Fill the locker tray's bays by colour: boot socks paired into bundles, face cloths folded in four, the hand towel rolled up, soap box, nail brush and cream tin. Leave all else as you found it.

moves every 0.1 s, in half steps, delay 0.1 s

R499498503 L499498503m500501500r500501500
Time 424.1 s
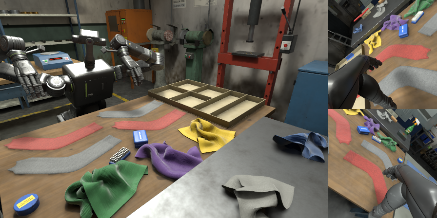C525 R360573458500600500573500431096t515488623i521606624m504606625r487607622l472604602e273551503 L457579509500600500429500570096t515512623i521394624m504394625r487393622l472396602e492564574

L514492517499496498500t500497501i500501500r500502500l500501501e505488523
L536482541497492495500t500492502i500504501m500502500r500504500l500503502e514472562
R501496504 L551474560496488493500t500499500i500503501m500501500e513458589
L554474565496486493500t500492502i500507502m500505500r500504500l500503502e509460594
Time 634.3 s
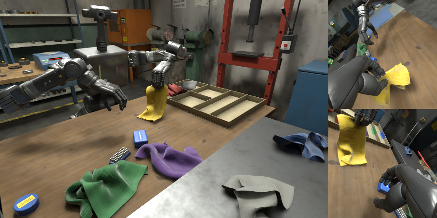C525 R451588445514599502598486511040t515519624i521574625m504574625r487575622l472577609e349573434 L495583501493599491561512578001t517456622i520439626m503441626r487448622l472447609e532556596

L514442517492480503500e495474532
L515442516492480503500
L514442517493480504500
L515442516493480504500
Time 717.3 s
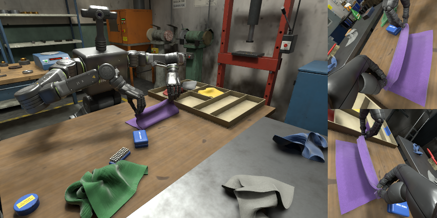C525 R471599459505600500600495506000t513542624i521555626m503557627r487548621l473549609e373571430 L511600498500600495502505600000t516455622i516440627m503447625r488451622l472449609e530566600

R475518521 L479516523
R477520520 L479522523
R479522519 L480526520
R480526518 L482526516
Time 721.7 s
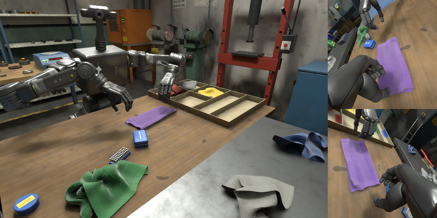C525 R455593455511599501599489507040t515520624i521574626m504575626r487575622l472577609e353569432 L504601503498600496549505587036t514479624i521428625m504428625r488427622l473426609e530568601

R489480462501488497500 L502508489502524499500e503502475
R489480462501488497500 L502508489500524500500
R489478462499488498500 L504506488500524500500
R490478463499490498500 L502506489500522500500
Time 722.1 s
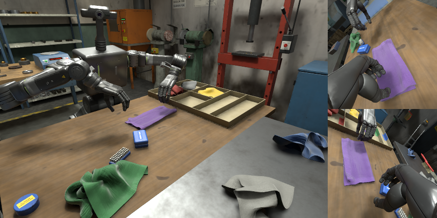C525 R453590447513599503598487516040t515520624i521574626m504575626r487575622l472577609e349568433 L505603501497600497564504577036t514479624i521428625m504428625r488427622l473426609e530569596

R493484478 L503502493
R496494493500498500500 L502500499499504498500
L499498503
hold
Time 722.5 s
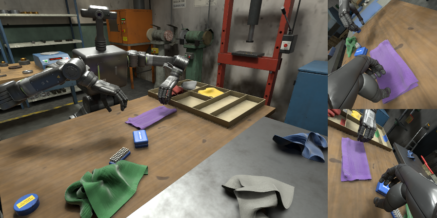C525 R452587442514599503597486520040t515520624i521574626m504575626r487575622l472577609e348568433 L505604499498600497570504571036t514479624i521428625m504428625r488427622l473426609e530570592

hold
hold
R501498502
hold
hold
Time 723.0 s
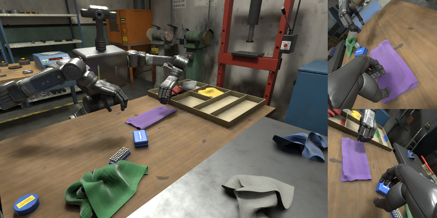C525 R452587443513599503597486520040t515520624i521574626m504575626r487575622l472577609e349568433 L505604499498600497570504572036t514479624i521428625m504428625r488427622l473426609e530570592

R499500503
hold
hold
L495520503t501501500i500499500m500499500r500499500l500499500
L492540505t501502500i500498500r500498500l500498500
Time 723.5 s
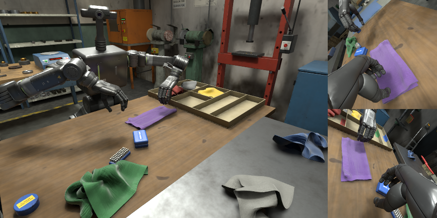C525 R452588443514599503597486520040t515520624i521574626m504575626r487575622l472577609e349568433 L505604499498600497570504572036t514479624i521428625m504428625r488427622l473426609e530570592

L490552507m500499500
L490548507500500500500t500501500
L493538504
L497522502
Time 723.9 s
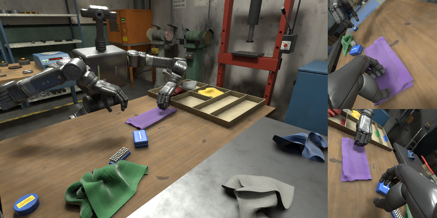C525 R452588443513599503597486520040t515520624i521574626m504575626r487575622l472577609e349568433 L504613500498600497570504572039t515480624i521426625m504427626r488426622l473424609e529574594

L500514500
L500512500t500498500i500502500m500502500r500502500l500502500
L498510501t500494500r500506500l500506500
Lt500488498i500505499m500503499
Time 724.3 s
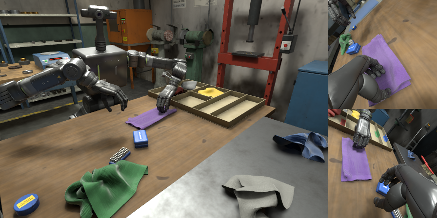C525 R452588443514599503597486520040t515520624i521574626m504575626r487575622l472577609e349568433 L503617500498600497570504572039t515480624i521427625m504427625r488426622l473424609e529576594

L497508499t501477495i500510498m500505499r500505500
Lt503470490i500515496m500508497r500503500l500503500
L497506502499500503500t503475491i500514497m500508498r500503500e500498500
L498504504t502484494i499512497m500507499r500504500l500504500
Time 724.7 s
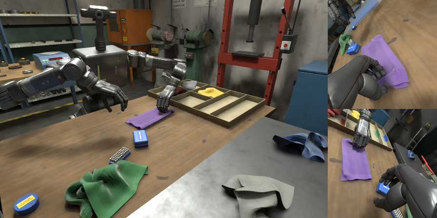C525 R452588443513599503597486520040t515520624i521574626m504575626r487575622l472577609e349568433 L503618499498600497570504572013t516461621i521435624m504432624r488432622l473430609e529576593

L498502504t501491497m500506500r500504500l500504500
R499496503 L498504504t501490496i500511497m500507499r500504500l500505500
L497504502500502500500t501489495i500512497m500507499r500504500l500504500
Lt501488495r500504500l500504500
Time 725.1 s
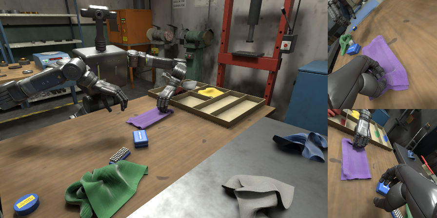C525 R452588443514599503597486520040t515520624i521574626m504575626r487575622l472577609e349568433 L503618499497600496570505572002t517454619i520438624m504437624r488437622l472435609e529575593

L499504503501500502500t501487494i499513496m500507498
L499504503t502485494r500503500l500503500
L498504501501500502500t502485493i500514495m500507498
Lr500503500
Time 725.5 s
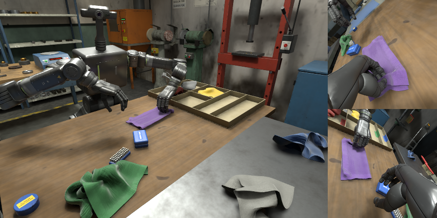C525 R452588443514599503597486520040t515520624i521574626m504575626r487575622l472577609e349568433 L502618499496600496570506571001t516455619i520439624m504439624r488440622l472439609e529576593

L498506501498500501500t502484493i500515495m501508498l500501500
L497506502l500501500
Lr500502499
Lt502483492i499516494m500508497l500502500
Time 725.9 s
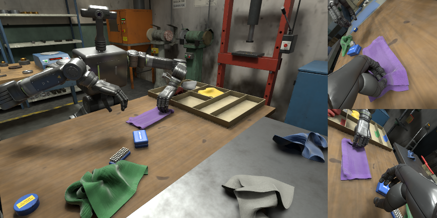C525 R452588443514599503597486520040t515520624i521574626m504575626r487575622l472577609e349568433 L502618499495600494570507571000t517455620i521439625m504440625r488442622l472441609e529576594

Lr500502499
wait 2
L498496501t502482492r500501500
L497486502
L497480502m501509497r500501500
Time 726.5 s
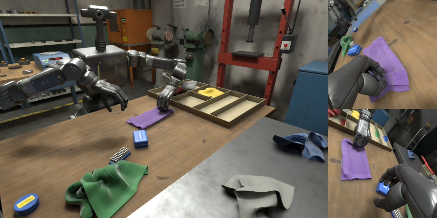C525 R452588443513599503597486520040t515520624i521574626m504575626r487575622l472577609e349568433 L502617499495600495570507571000t517454620i521439625m504440625r488444621l472443609e529576594

L498476501t502482491i499517494r500501500l500501500
L498474501r500501500
L498474501i500518494r500501500
L498476501t502481491m500509496r500501500l500501500
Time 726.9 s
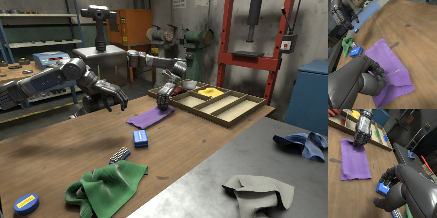C525 R452588443514599503597486520040t515520624i521574626m504575626r487575622l472577609e349568433 L502614499495600495570507571000t517454621i520439625m504441626r488445621l472443609e529574593

L498478501i500518493r500501500
L498484501t501480490i498518493m500510496r500501500l500501500
Lr500501500
Li499519493l500501500
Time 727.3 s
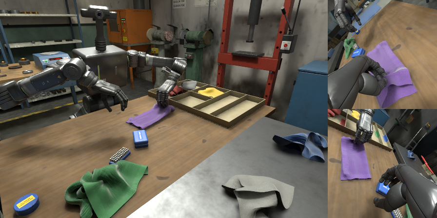C525 R452588443514599503597486520040t515520624i521574626m504575626r487575622l472577609e349568433 L501609499495600495570507571000t517455621i520439626m504441626r488446622l472444609e530573593

Lr500501500
L500500500
L500512500505500497500t502479490
L497524499509500492500m501511496r500501500l500501500
L496530498510500489500m501511495
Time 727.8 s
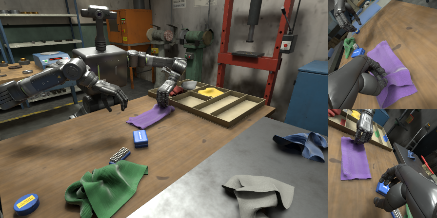C525 R452588443514599503597486520040t515520624i521574626m504575626r487575622l472577609e349568433 L502610499496600496570505571000t517455621i522440626m503441626r488447622l472445609e530573592

L495528496509500492500
L498516501506500494500t500486493i498515494m501508496r500498500l500498500
L503504505504500495500t499500500i499507498m500503498r500495500l500495500
L505496508t498514503i499498499m500495499r500490500l500489500
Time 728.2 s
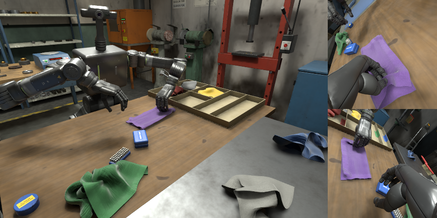C525 R452588443513599503597486520040t515520624i521574626m504575626r487575622l472577609e349568433 L501616498502600503570497571000t517455622i522439626m504441626r488448622l472446609e530573589

L507496507503500498500t498511503i500501499m500499499r500494500l500494500e503488501
L507496507503500498500t498517502i500494499m500493499r500491500l500493500
L506496506502500496500t499506501i500498500m500498500r500497500l501498500
L504494507502500496500t500507500i500493500m500494500r500493500l501492500
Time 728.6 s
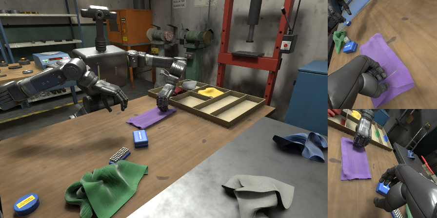C525 R452588443513599503597486520040t515520624i521574626m504575626r487575622l472577609e349568433 L503616499504600505570494571014t515467624i521439625m504438625r488439622l472437609e530572589

L505496508t500501500i500498501m500498501r500497500l500496500
L505496508503500498500t500506499i500493500m500493500r500492500l500492500
L505496508t500511500i500489500m500489500r500489500l500489500
Lt500511500i500489500m500489500r500489500l500489500
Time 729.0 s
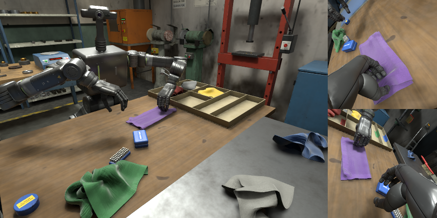C525 R452588443514599503597486520040t515520624i521574626m504575626r487575622l472577609e349568433 L504615501506600507570491571026t515473624i521433626m504433625r488432622l472430610e530571589

hold
Li500497500
hold
hold
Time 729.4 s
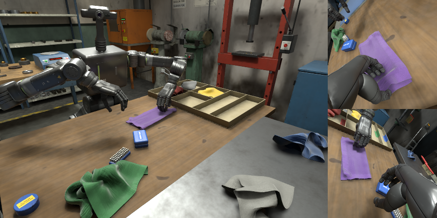C525 R452588443514599503597486520040t515520624i521574626m504575626r487575622l472577609e349568433 L505615501506600507570490571047t515484624i521422626m504422625r487422622l472420610e530570589

L498498501497500502500
L498498501493500507500
L497498502489498509500
L497500502489498509500t500501500m500499500r500499500l500499500
L496498501489500509500
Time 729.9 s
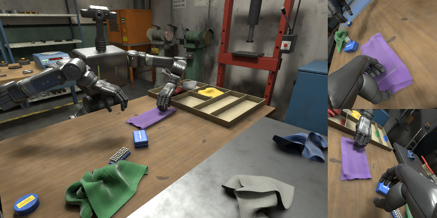C525 R452588443514599503597486520040t515520624i521574626m504575626r487575622l472577609e349568433 L504615501503600503570496572048t515484624i521422625m504422625r487421622l472419610e530572591

L496498501489500509500
L498506501493500507500
L497512502
L498516501
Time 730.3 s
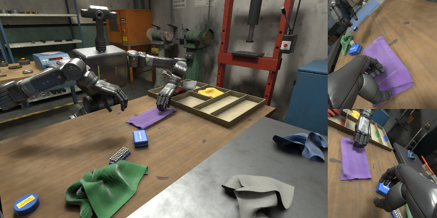C525 R452588443514599503597486520040t515520624i521574626m504575626r487575622l472577609e349568433 L503615500496600496570505572049t515485624i521422625m504421625r487421622l472419610e529575595

L498514501
L499508503
Li500499500
hold
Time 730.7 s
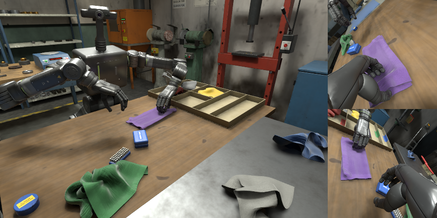C525 R452587443514599503597486520040t515520624i521574626m504575626r487575622l472577609e349568433 L503618500496600496570506572049t515485624i521422625m504422625r487421622l472419610e529576595

hold
L498504501t500497500i500501500m500501500r500505500l500504500
L497504499498500501500t501488499i500506500m500503500r500506500l500506500
L497504499498500504500t502477496i500511499m500506499
L496504501t503468491i499517497m500509498r500504500l500504500
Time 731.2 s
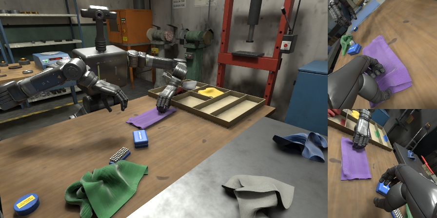C525 R452588443513599503597486520040t515520624i521574626m504575626r487575622l472577609e349568433 L503618500496600495569506572045t515483624i521423625m504423625r487424622l472422610e529576595

L497504499498500501500t503473491i499517496m500510498r500505500l500505500
L497502499497500502500i499514497m501510499r500507500l500507500
L497502499t501491497i500511497m501507499r500507500l500507500
L498502501498500501500i500511497m500506499r500506500l500506500
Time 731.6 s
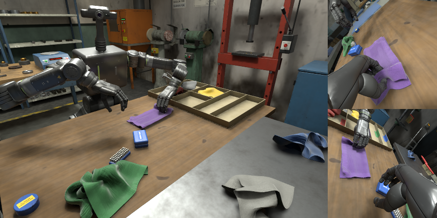C525 R452588443514599503597486520040t515520624i521574626m504575626r487575622l472577609e349568433 L502618499493600493569510571006t517456618i520436624m504434623r488432622l472430610e529577595

L497502499498502501500t501490497i500512497m500506499r500505500l500505500
L496502501498500504500t501489496i500513497m500506499r500504500l500504500
L496504501498500504500t501488495i500514496m500506499r500503500l500503500
L496504501t501487495i499514496m500507499r500503500l500503500
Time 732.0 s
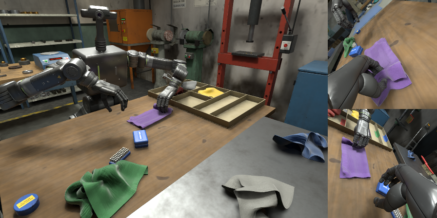C525 R452588443514599503597486520040t515520624i521574626m504575626r487575622l472577609e349568433 L502618499491599491569513571004t517455619i521437624m504437624r487438622l472436610e529578595

L497504499498500501500t501486494i499514495m500507498r500503500
L494504499498500501500i499515495r500503500l500502500
L494504499497500502500t501485494m500507498r500503500l500502500
hold
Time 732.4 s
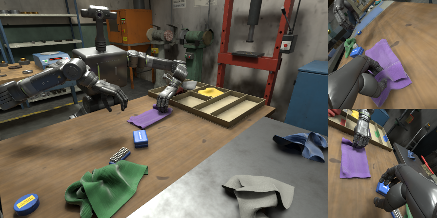C525 R452588443514599503597486520040t515520624i521574626m504575626r487575622l472577609e349568433 L501618498490599489569515571002t517455619i521438625m504439624r487440622l472439610e529578595

Li500516495l500502500
Lt501484493i500517494m501508497r500502500
Ll501502500
L498506501501500502500t501483492i499517494
Lr500502499
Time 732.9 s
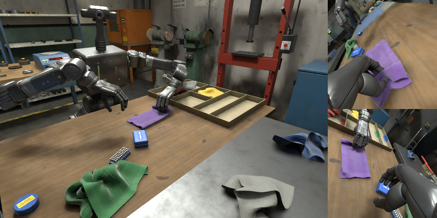C525 R452588443513599503597486520040t515520624i521574626m504575626r487575622l472577609e349568433 L501618498489599488569516571002t518455620i522438625m504439625r487442622l472441610e529579596

hold
Lm500508497
Li499518494
L497504502
L497496502502500499500m500508497r500502500l500501500
L496488501502500496500t501482491i498518493
L496480501504502495500m500509496
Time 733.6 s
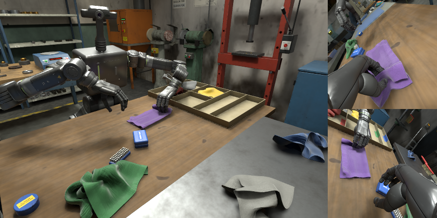C525 R452588443513599503597486520040t515520624i521574626m504575626r487575622l472577609e349568433 L501617498489599489569516571002t518456620i522438626m504440625r487443622l473442610e529579595

L498474501504502495500t501481491r500502500l500501500
L500472500503500498500e503478491
L500474500503500498500i500519493
L500474500502500496500
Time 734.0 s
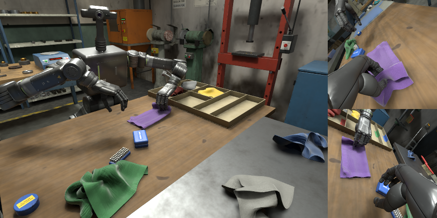C525 R452588443514599503597486520040t515520624i521574626m504575626r487575622l472577609e349568433 L501613498491599492570512571001t517455621i520438626m503440625r487445622l473444610e529576594

L497476499504500495500
Lt501480491m501509497l500501500
hold
L501498502
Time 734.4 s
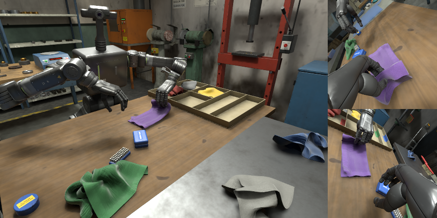C525 R452588443513599503597486520040t515520624i521574626m504575626r487575622l472577609e349568433 L501609497494600494570509571001t518456621i522438626m503440625r487446622l473444610e530572592

Lt501480490i498520492m501510496r500502500l500501500
hold
hold
hold
